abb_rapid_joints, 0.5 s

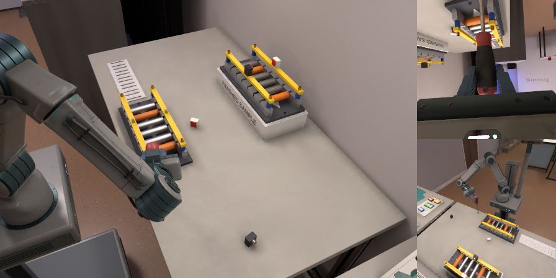R joints 41 22 -7 110 49 97 36, 417 -142 216, 19 88 -45, -98 20 -1, 33. Torso joints 478. Base. Camera 313 -698 843, 29 63 -72, 91 -41 1
MoveAbsJ [40.9,21.5,-7.3,110.0,48.8,96.8,36.0], vmax, fine, tool0;
g_MoveTo 32.6;
Set_torso [478.4];
Set_base [0.0,0.0,0.0];

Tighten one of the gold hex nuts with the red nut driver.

MoveAbsJ [44.1,27.0,-6.8,114.9,52.9,99.6,28.6], vmax, fine, tool0;
g_MoveTo 22.7;
